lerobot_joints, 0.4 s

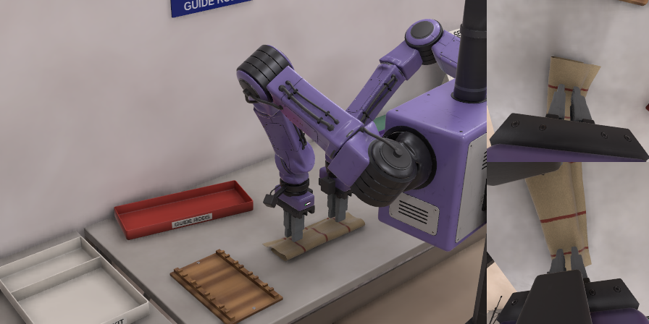R joints 103 19 53 110 -72 -64 23, 390 -43 840, 0 0 -100, 99 -14 0, 15. L joints 121 9 31 112 -58 -38 -14, 410 98 840, 0 0 -100, 99 -14 0, 15. Torso joints 779. Base. Camera -582 1209 1815, 64 -61 -46, -70 -72 -2
{"right_j1.pos": 102.8, "right_j2.pos": 18.7, "right_j3.pos": 52.8, "right_j4.pos": 110.4, "right_j5.pos": -71.7, "right_j6.pos": -64.4, "right_j7.pos": 22.9, "right_grip.pos": 16, "left_j1.pos": 121.2, "left_j2.pos": 8.7, "left_j3.pos": 30.6, "left_j4.pos": 112.3, "left_j5.pos": -57.8, "left_j6.pos": -38.3, "left_j7.pos": -14.1, "left_grip.pos": 16, "t1.pos": 779.4, "forward.pos": 0.0, "left.pos": 0.0, "turn_left.pos": 0.0}

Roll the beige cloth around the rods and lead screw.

{"right_j1.pos": 100.4, "right_j2.pos": 19.1, "right_j3.pos": 54.0, "right_j4.pos": 103.5, "right_j5.pos": -69.1, "right_j6.pos": -65.8, "right_j7.pos": 16.4, "right_grip.pos": 11, "left_j1.pos": 116.6, "left_j2.pos": 9.7, "left_j3.pos": 32.6, "left_j4.pos": 103.7, "left_j5.pos": -53.4, "left_j6.pos": -43.1, "left_j7.pos": -19.7, "left_grip.pos": 11, "t1.pos": 781.8, "forward.pos": 0.1, "left.pos": 0.0, "turn_left.pos": 0.0}
